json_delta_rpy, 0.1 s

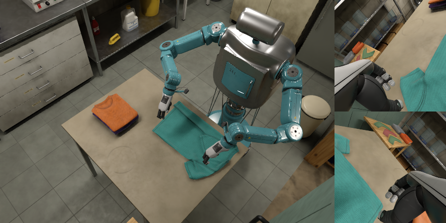R 578 -166 139, -4 -2 -100, 98 22 -4, 30, tips 15 24 124, 21 69 125, 4 69 125. L 610 192 144, -4 2 -100, -96 27 4, 34, tips 15 -22 124, 21 -71 126, 4 -71 125. Base. Camera 1204 417 1381, -43 -39 -82, -70 72 2

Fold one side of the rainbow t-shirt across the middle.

{"right": {"position": {"x": 8.6, "y": -1.7, "z": -9.9}, "rotation": {"roll": 0.0, "pitch": -0.5, "yaw": -1.0}}, "left": {"position": {"x": 11.2, "y": -4.8, "z": -9.0}, "rotation": {"roll": 0.0, "pitch": -0.1, "yaw": 1.9}}}
